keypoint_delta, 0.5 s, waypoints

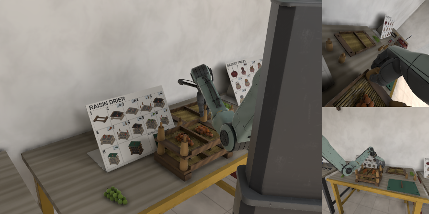R 216 612 1312, 0 100 0, 50 0 86, 20, tips 19 37 149, 31 74 150, 7 77 150, -13 52 67. Base. Camera 782, 0 41 91, 100 -1 0

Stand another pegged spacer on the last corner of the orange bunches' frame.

R500512499508500514493500488t500513497i499494498m500493497r500500500 B500500500
